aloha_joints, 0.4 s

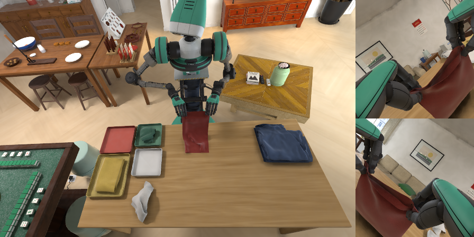R joints 33 57 -59 136 -14 -49 70, 453 -60 198, 57 25 -78, 72 31 62, 0, tips 17 33 124, 21 49 125, 4 46 125, -12 47 122, -27 49 109. L joints -8 21 -14 138 12 -43 7, 451 90 198, 57 -25 -78, -72 31 -62, 0, tips 15 -33 124, 21 -49 125, 4 -47 126, -12 -47 122, -28 -49 109. Torso joints 289. Base. Camera 1188 -18 1108, -61 -8 -79, -1 100 -9
[-0.144, 0.370, -0.245, 2.404, 0.210, -0.745, 0.114, 0.00, 0.015, -0.033, 0.124, 0.021, -0.049, 0.125, 0.004, -0.047, 0.126, -0.012, -0.047, 0.122, -0.028, -0.049, 0.109, 0.569, 0.993, -1.026, 2.379, -0.249, -0.850, 1.227, 0.00, 0.017, 0.033, 0.124, 0.021, 0.049, 0.125, 0.004, 0.046, 0.125, -0.012, 0.047, 0.122, -0.027, 0.049, 0.109, 0.289, 0.000, 0.000, 0.000]

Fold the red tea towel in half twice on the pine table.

[0.138, 0.334, -0.256, 2.408, 0.265, -1.091, 0.156, 0.00, 0.016, -0.043, 0.122, 0.020, -0.042, 0.123, 0.004, -0.044, 0.124, -0.012, -0.047, 0.122, -0.028, -0.049, 0.109, 0.801, 0.951, -0.980, 2.382, 0.139, -1.000, 1.054, 0.00, 0.016, 0.044, 0.121, 0.020, 0.041, 0.122, 0.004, 0.044, 0.124, -0.012, 0.047, 0.122, -0.027, 0.049, 0.109, 0.289, 0.000, 0.000, 0.000]
